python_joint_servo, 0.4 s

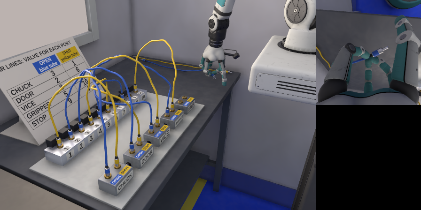R joints 40 41 117 -6 14 -75, 425 -313 935, 8 -10 -99, 76 65 0, 3, tips 0 -9 134, 90 -29 145, 6 7 134, -6 8 134, -95 -31 143. Torso joints 840. Base. Camera 54 900 1442, 42 -77 -47, -88 -47 -1
arm.servo_j([0.697, 0.723, 2.042, -0.096, 0.251, -1.307])
arm.gripper.move(0.003)
arm.move_thumb(0.000, -0.009, 0.134)
arm.move_index(0.090, -0.029, 0.145)
arm.move_middle(0.006, 0.007, 0.134)
arm.move_ring(-0.006, 0.008, 0.134)
arm.move_little(-0.095, -0.031, 0.143)
torso.move(0.840)
base.move(0.000, 0.000, 0.000)

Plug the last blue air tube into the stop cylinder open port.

arm.servo_j([0.569, 0.684, 2.149, -0.462, 0.186, -0.585])
arm.gripper.move(0.000)
arm.move_thumb(0.000, 0.003, 0.125)
arm.move_index(0.089, -0.029, 0.145)
arm.move_middle(-0.001, -0.001, 0.125)
arm.move_ring(0.001, -0.002, 0.125)
arm.move_little(-0.091, -0.030, 0.145)
